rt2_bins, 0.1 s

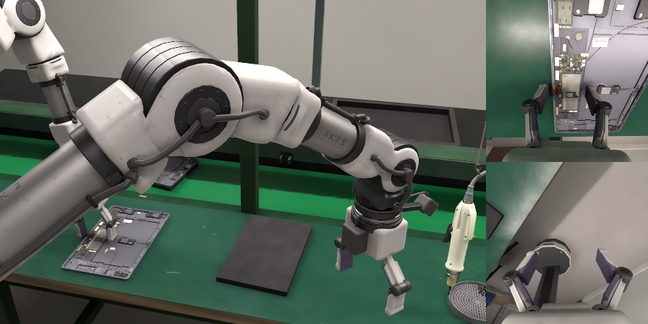R 679 -247 999, 0 0 -100, 0 -100 0, 96. L 440 406 774, 2 -2 -100, 71 -71 3, 65. Camera 213 -701 1574, 43 76 -49, 86 -50 -2

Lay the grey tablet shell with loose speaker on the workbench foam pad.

0 128 128 128 128 128 128 0 128 128 128 128 128 128 81
